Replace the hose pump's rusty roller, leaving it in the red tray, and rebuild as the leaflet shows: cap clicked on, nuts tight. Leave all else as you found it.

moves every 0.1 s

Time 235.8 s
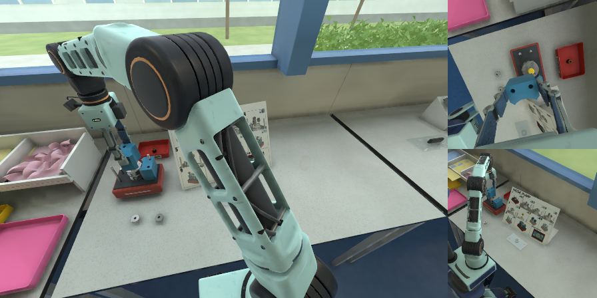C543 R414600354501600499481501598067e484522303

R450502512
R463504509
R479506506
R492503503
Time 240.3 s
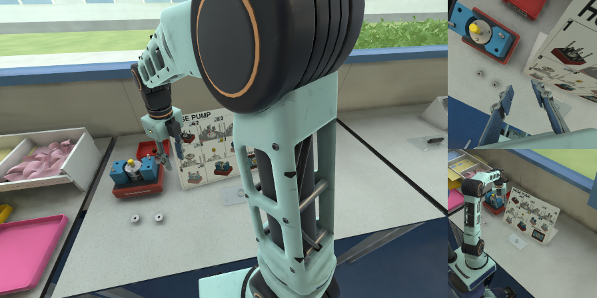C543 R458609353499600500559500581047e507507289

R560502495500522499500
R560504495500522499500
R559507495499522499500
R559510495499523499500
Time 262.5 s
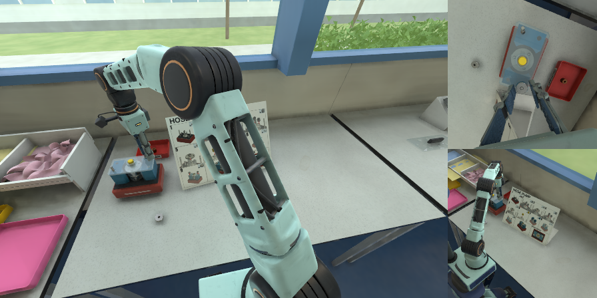C543 R425616369500600500422500563037e491526315

R500500500500443500500
R500501500500443500500
R500501500499445500500
R500500500499458500500
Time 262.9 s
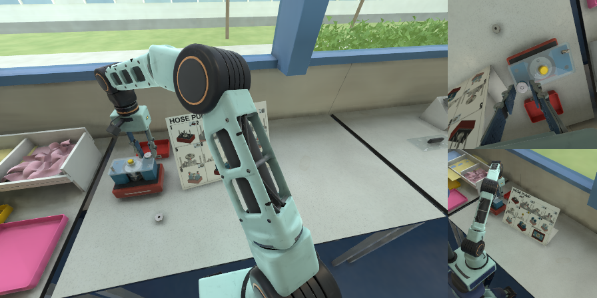C543 R425616369500600500401500484037e495527319

R500500501500471500479
R500500500500485500500
hold
hold
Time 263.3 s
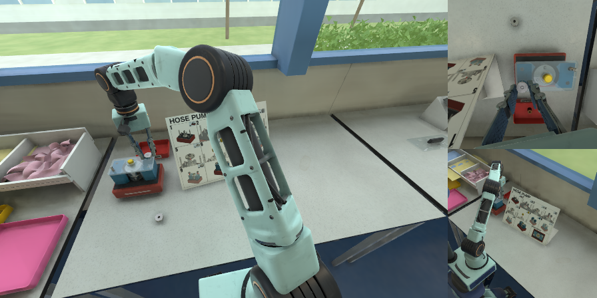C543 R424616369500600500409500458028e496528320

hold
hold
R500500500500502500500
R500500500500510500500
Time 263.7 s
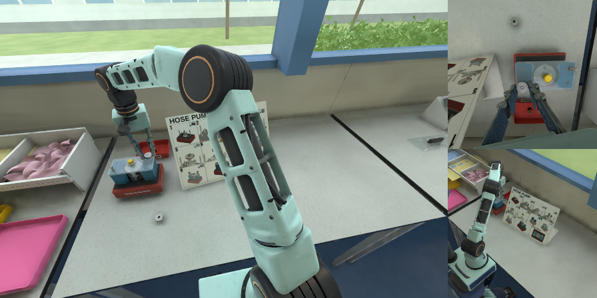C543 R424616369500600500409500459027e496528320

R500500500500520500500
R500500500500536500500
R500500500501550500500
R500500500501555500500
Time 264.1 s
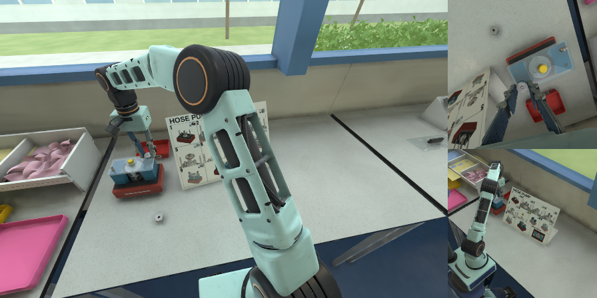C543 R425616369500600500400500509027e494527317

R500500500500556500500
R499500500500557500500
R499500500501558500500
R499500500501559500500
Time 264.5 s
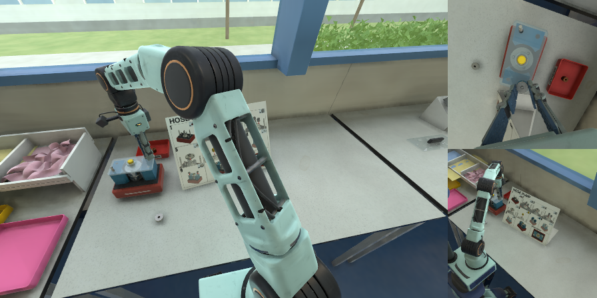C543 R425616369500600500440501580027e490526314

R499500500501558501500
R498500500501558501500
R498500501501558501500
R498500501501557500500
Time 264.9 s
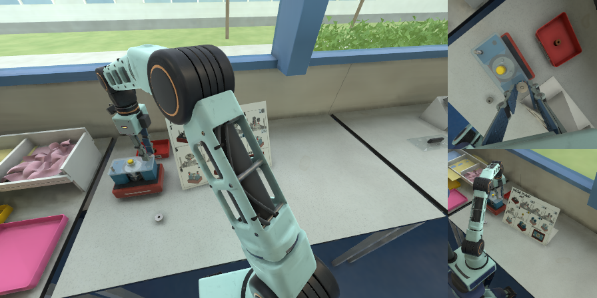C543 R425616369500600499523501597027e487525310

R498500501501558500500
R498500502501557500500
R499500502501557501500
R499500502502558500500
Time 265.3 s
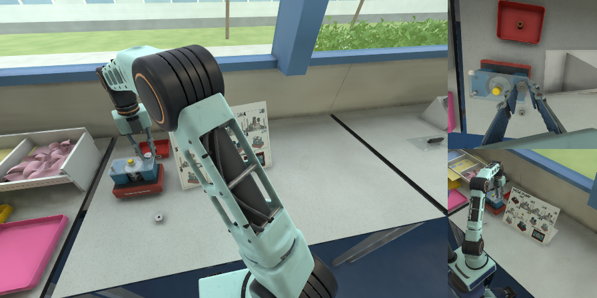C543 R425616368500600499589501546027e484525307

R499500502501557500500e489500488
R499500502501558500500
R500500502501559500500
R500500502501558500500
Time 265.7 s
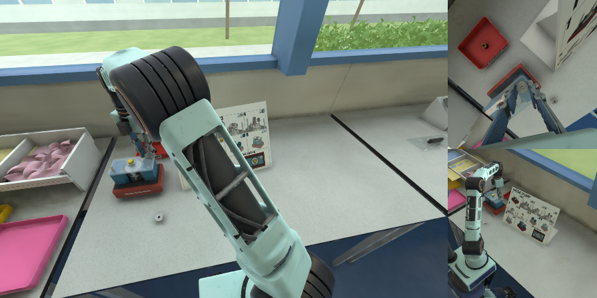C543 R425616368500600499593500462027e479525303

R500500502501557500500
R501500502501557500500
R501500502501557500500
R501500501501558499500
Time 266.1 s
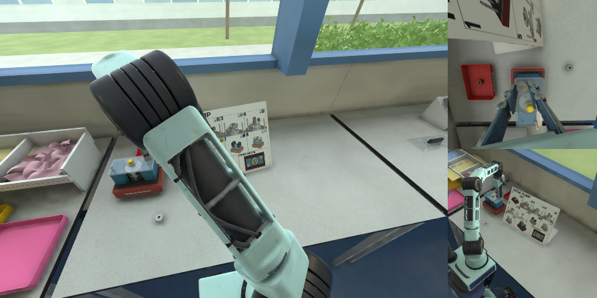C543 R425616369499600499532500405027e476526300

R501500501500554499500
R501500501500542500500
R501500500501529500500
R501500500500514500500
